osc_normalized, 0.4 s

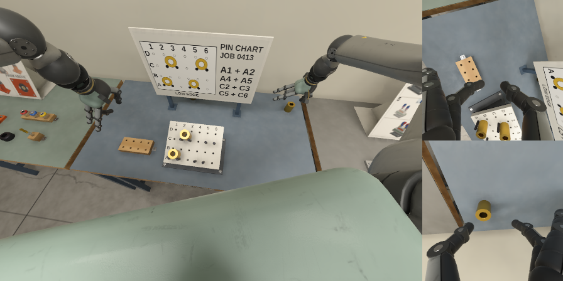R 598 -560 940, 24 -8 -97, 32 95 1, 69, tips 0 -44 145, 23 103 129, 0 43 146, -23 102 129. L 579 281 1083, 36 3 -93, 67 -70 23, 28, tips 0 23 145, 23 -99 132, 0 -22 146, -23 -103 129. Base. Camera 120 -14 1510, 48 -10 -87, -20 -98 0

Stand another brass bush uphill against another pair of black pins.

[0.095, -0.194, -0.244, 0.000, 0.000, 0.000, -0.11, 0.000, 0.000, 0.000, 0.000, 0.000, 0.000, 0.000, 0.000, 0.000, 0.000, 0.000, 0.000, 0.000, 0.000, 0.000, 0.000, 0.000, 0.000, 0.55, 0.000, 0.000, 0.000, 0.000, 0.000, 0.000, 0.000, 0.000, 0.000, 0.000, 0.000, 0.000, 0.000, 0.000, 0.000]
